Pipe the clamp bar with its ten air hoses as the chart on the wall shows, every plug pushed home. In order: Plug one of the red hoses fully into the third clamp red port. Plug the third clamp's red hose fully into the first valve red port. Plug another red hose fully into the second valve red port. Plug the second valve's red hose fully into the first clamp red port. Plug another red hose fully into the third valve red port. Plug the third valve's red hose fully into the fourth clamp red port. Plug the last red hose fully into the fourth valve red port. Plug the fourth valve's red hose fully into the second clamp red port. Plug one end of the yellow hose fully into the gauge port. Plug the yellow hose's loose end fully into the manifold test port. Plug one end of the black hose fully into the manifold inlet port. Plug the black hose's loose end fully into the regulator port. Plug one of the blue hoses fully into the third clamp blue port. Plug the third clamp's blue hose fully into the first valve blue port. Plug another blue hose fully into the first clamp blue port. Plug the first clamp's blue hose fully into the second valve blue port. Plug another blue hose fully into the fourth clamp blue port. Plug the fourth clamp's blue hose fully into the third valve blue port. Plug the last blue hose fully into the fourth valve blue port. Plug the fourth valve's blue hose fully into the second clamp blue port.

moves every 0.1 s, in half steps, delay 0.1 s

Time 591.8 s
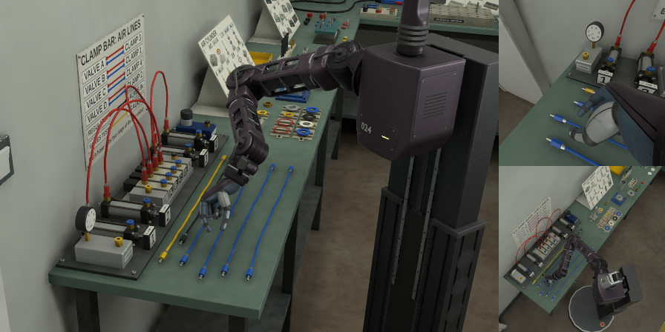C527 R493708582515577438403523505010t513524604i513556605m505536562r492533556l482533550e505653673

R592494431486448501500
R593492434484446504500
R589490441483446509500
R582488444481446512500
R576488447481446517500e492514470
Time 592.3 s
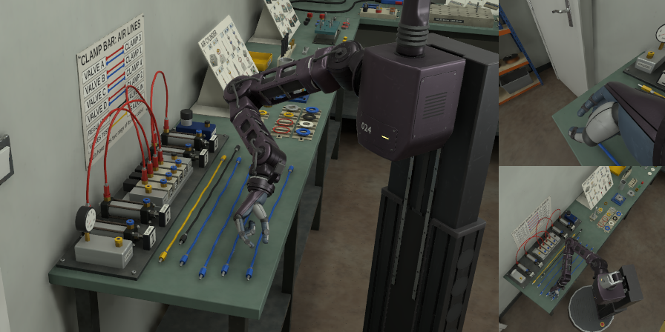C527 R516706566540570441411515458010t513524604i513556605m505536562r492533556l482533550e503658666

R569488450480446523500e492512467
R556492457478448529500e492508470
R543494463478450533500
R530498469478452538500
R518502474479456543500
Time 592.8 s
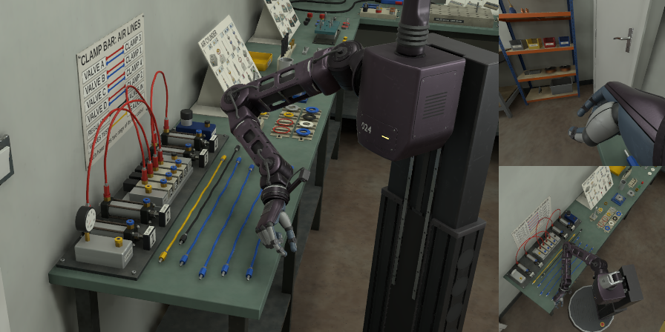C527 R530704556547572448439484423010t513524604i513556605m505536562r492533556l482533550e502661658

R503508479480460546500
R490514485482464550500
R477518491484466551500
R467520497484468554500
R455524501486470555500
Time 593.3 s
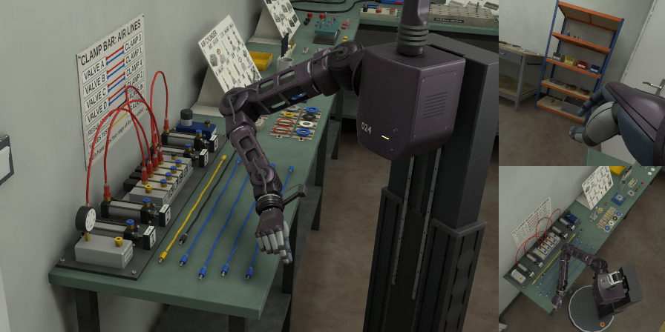C527 R526708553530581449481452414010t513524604i513556605m505536562r492533556l482533550e501661656

R445526507490474557500
R436526513491476558500
R429526518494476557500
R423526524495478555500
R417524530498478555500
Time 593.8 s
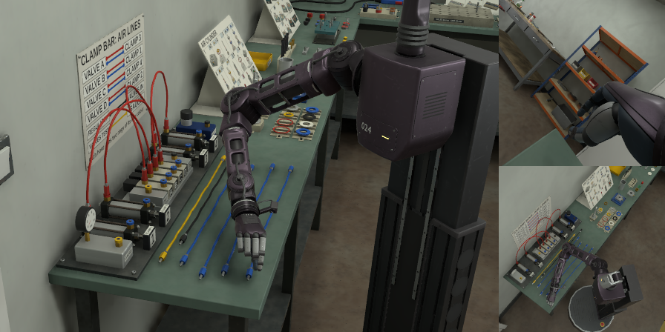C527 R508715557500584446525448419010t513524604i513556605m505536562r492533556l482533550e502662659

R412522538501480554500
R409518544502482552500e509504520
R406514549504484551500e509502520
R406512553505484550500e506498517
R404508559508484549500
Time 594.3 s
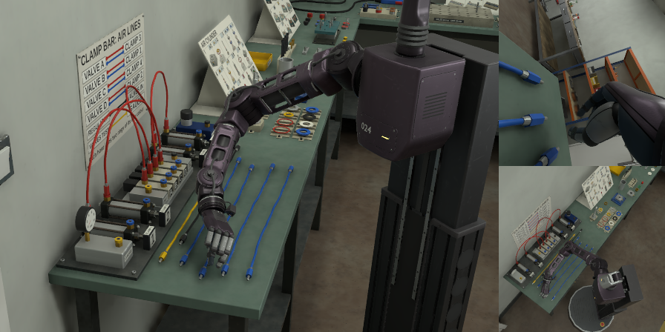C527 R483719568471578445558469425010t513524604i513556605m505536562r492533556l482533550e504662663

R407506566509486547500
R411504568509488543500
R419504566510490538500
R437508555510492529500
R454512542508494521500
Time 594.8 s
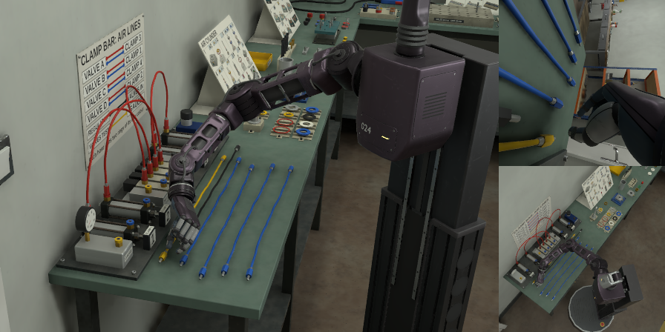C527 R461720585451569446572497431010t513524604i513556605m505536562r492533556l482533550e504660666

R475512527505498512500
R491506511501500505500
R499500502
hold
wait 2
R506512494t500497500i500502500
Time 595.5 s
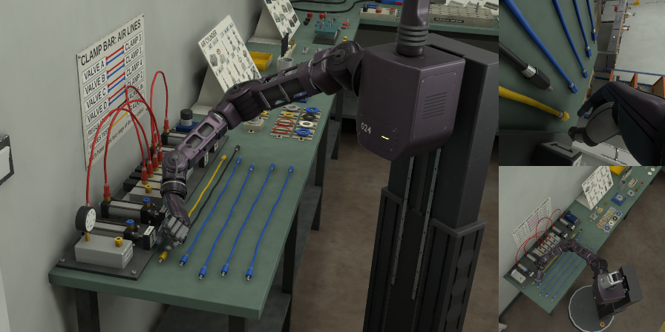C527 R457722588448567447573503432010t513524604i513556605m505536562r492533556l482533550e505661666

R508524491500502500500
R507528492500504500500
R505526496
R504520498
R501514498
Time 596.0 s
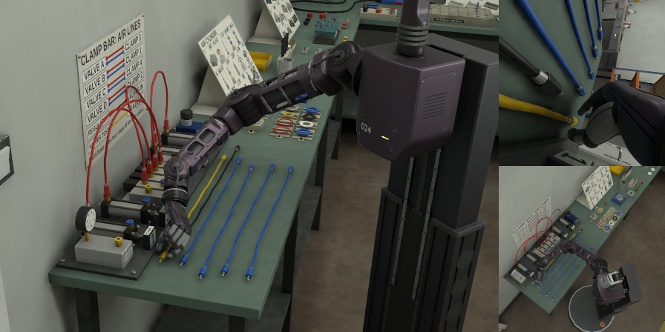C527 R458728587447567448572502431014t513521604i513558605m505537562r492533556l482533550e506664664

hold
hold
R503500499
hold
hold
R503502499t500506500i500496500
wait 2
